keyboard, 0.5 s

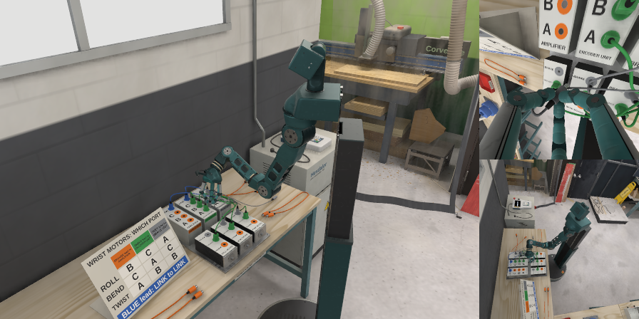R -164 1017 1451, -12 92 -38, 86 29 42, 10, tips 0 -16 152, 7 4 149, -13 7 151. Base. Camera 1252, -1 48 88, 100 2 0

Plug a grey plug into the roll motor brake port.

> a13 f27 s33 k10 l3 x10
